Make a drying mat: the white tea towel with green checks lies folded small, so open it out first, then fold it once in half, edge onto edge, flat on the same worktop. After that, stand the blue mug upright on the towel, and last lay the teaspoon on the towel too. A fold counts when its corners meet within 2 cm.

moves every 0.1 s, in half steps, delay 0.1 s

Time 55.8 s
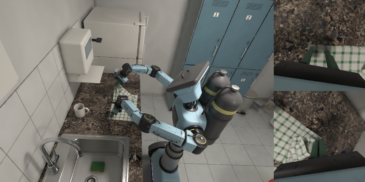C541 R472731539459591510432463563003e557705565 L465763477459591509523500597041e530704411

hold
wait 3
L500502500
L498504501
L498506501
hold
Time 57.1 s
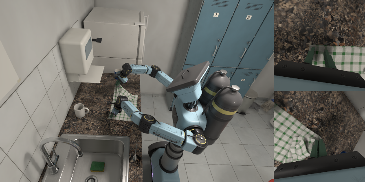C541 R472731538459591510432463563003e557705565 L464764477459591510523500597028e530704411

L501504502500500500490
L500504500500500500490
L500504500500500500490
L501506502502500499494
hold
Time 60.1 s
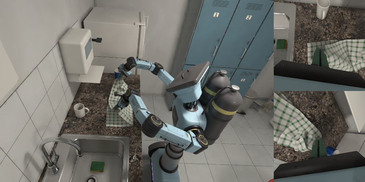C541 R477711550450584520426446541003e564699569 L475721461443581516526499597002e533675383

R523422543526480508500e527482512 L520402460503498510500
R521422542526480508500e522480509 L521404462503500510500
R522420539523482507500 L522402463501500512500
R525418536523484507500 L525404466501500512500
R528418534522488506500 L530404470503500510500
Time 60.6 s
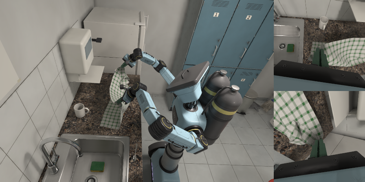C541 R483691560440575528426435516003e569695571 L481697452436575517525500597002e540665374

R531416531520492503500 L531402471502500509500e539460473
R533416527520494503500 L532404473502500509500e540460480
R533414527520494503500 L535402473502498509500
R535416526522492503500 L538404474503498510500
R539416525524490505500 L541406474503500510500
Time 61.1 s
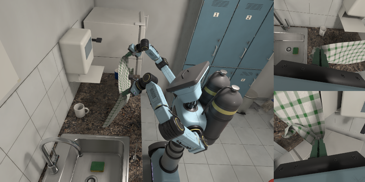C541 R493666569435566537428431494003e572686570 L492668443428567519525500597002e552653365

R554422522517494502500 L553416477502500506500
R566430518512498499500 L567426482501500504500
R570446512508500497500e526474501 L571442484
R566460508506500498500e534478505 L567460489
R555472506503500498500e531484504 L555472493
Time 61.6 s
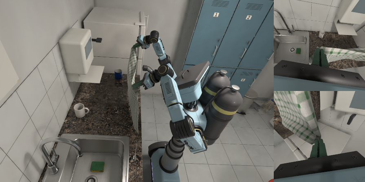C541 R508650572433562542428433485003e576680570 L507650439426564520525500597002e560647362

R541482504503500498500e527484502 L540480497
R520490503502500499500 L520490497
hold
hold
hold
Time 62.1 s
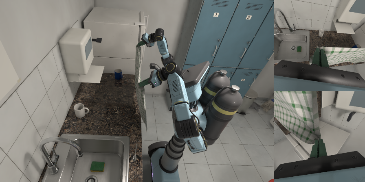C541 R515647573434562543427434483003e582677571 L514647438426564520525500597002e565645361

hold
R502500499
hold
hold
hold
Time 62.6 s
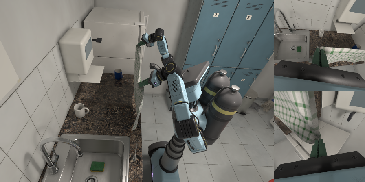C541 R516647573434562543427434483003e582678571 L514647438426564520525500597002e565645361

hold
hold
hold
hold
hold
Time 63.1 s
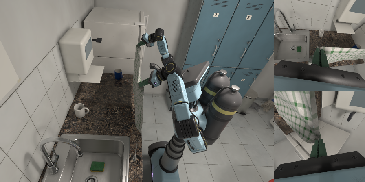C541 R516647573434562543427434483003e582678571 L514647438426564520525500597002e565645361

hold
hold
hold
hold
hold
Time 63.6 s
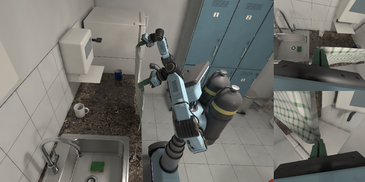C541 R516647573434562543427434483003e582678571 L514647438426564520525500597002e565645361

hold
hold
hold
hold
hold
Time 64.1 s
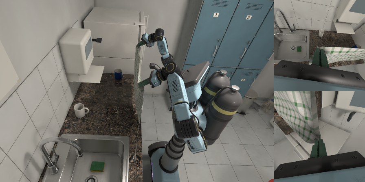C541 R516647573434562543427434483003e582678571 L514647438426564520525500597002e565645361

hold
hold
hold
hold
hold
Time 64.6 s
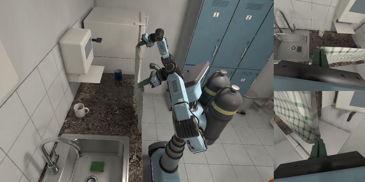C541 R516647573434562543427434483003e582678571 L514647438426564520525500597002e565645361

hold
hold
hold
hold
hold
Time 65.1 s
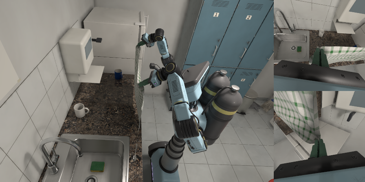C541 R516647573434562543427434483003e582678571 L514647438426564520525500597002e565645361

hold
hold
hold
hold
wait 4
R504502499 L506502501499504496500
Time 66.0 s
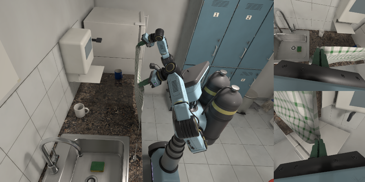C541 R516647573434562543427434483003e582678571 L514647438426564520525500597002e565645361

R510504500501500502500 L510504500498506494500
R513506500 L512506499498508494500
R513506500501500502500 L513506500498508494500
R512506499502500503500 L512508499498508494500
R510506500 L510506500498508494500
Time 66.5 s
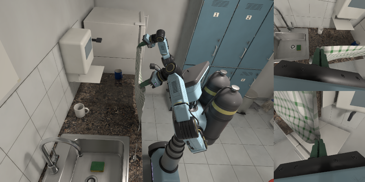C541 R518648573433560543428433482003e584680573 L517648438430568523531500595002e564646360

R510506500501500502500e515504506 L513506500498510494500
R512506499 L513506500498508494500
R512506499501500502500 L512506499498508494500
R512506499 L512506499498508494500
R510506500501500502500 L510506500498508494500
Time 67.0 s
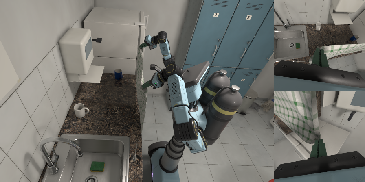C541 R521650573432559544429432482003e587681574 L520650438436572527538500592002e563647359

R510512500 L510512500498508494500e501502492
R504542499502500503500 L504542499
R496574501 L497574500500502500500
R484588502501500502500 L484590502
R473588501500498503500 L473588501501500502500
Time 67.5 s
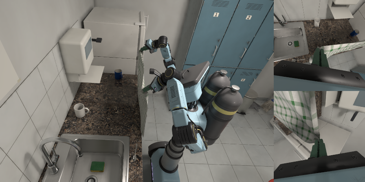C541 R522659573431557545431431481003e591689578 L521659438439574529543499590002e561650355

R458580501501498504500 L460578500503498508500e480528477
R448574501502498503500 L447572500506498511500e480528480
R440568500502496503500 L439568499506498511500
R434564499502496503500 L436566501504498509500
R433562501502496503500 L433562501504498509500
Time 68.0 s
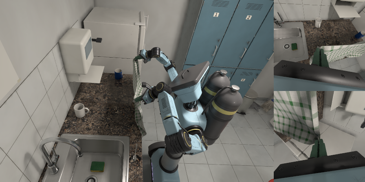C541 R509682573428553545434429478003e595701581 L507683438433568531541499591002e552660349

R433560501502494503500 L433558501503498508500
R431560502502494503500 L432558499503498508500
R431558502502494503500 L430558500502498506500
R430560500e479498496 L430560500501496504500
R430560500501496502500e475492494 L433560501501496504500
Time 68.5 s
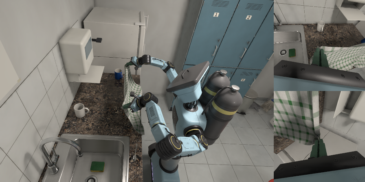C541 R492697573425551543436427474003e591703581 L490697438429563531539499592002e545668349

R433558501501494502500e468494491 L433560501
R433560501e466500491 L433560501501498502500
R433562501500496500500 L433560501
R431562502500494500500 L433560501500496500500e476532521
R433560501 L433560501e475532524
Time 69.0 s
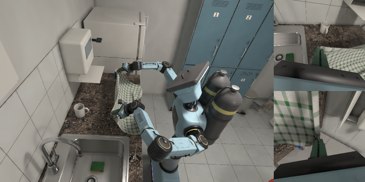C541 R471716574423551539437427471003e580702578 L469716439427562529537499593002e536680355

R433558501500496500500 L433558501501496502500e475536524
R430556500499496498500 L430558500
R428556502499498498500 L428558502500496503500
R428554502498498497500 L428556502501496504500
R428554502499496496500 L428556502501496504500
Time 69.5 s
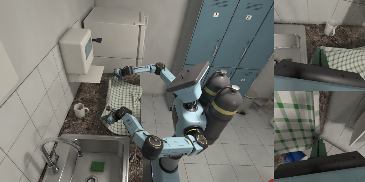C541 R453730574423552537437428470003e568703572 L452731439426561527534500594002e530689361

R427554500499496496500 L427554500502496503500
R427554500498496497500 L428554502501496502500
R428554502498496497500 L428554502500496500500
R430550500499496496500 L431552502499498498500
R443540501499496496500 L444542502499500496500
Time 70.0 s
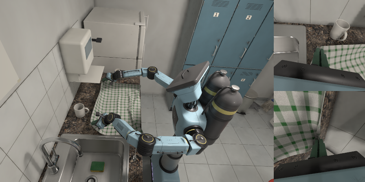C541 R432748574424556532435430469003e546710555 L430748439424560524530500595002e525704377

R459528499 L458528501
R480514500 L478512501
hold
hold
hold
